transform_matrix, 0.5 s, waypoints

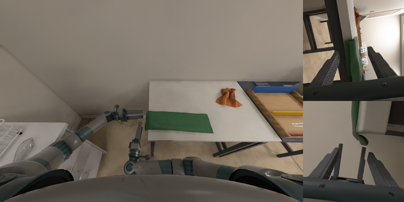R 437 80 -8, 99 -14 -1, 0 3 -100, 72. L 535 79 -6, 10 -99 -4, 0 -4 100, 70. Base. Head 0 52. Camera 129 2 687, 61 0 -79, 0 -100 0
right matrix: -0.142 -0.004 0.990 0.437 -0.989 0.035 -0.142 0.080 -0.034 -0.999 -0.009 -0.008; gripper: 0.072
left matrix: 0.995 0.004 0.099 0.535 0.099 -0.043 -0.994 0.079 0.001 0.999 -0.043 -0.006; gripper: 0.070
base: 0.000 0.000 0.000
head: -0.001 0.907

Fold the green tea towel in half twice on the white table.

right matrix: -0.113 -0.002 0.994 0.445 -0.993 0.029 -0.112 0.044 -0.029 -1.000 -0.005 -0.007
left matrix: 0.995 0.003 0.099 0.537 0.099 -0.036 -0.994 0.039 0.001 0.999 -0.036 -0.006
head: 0.000 0.907
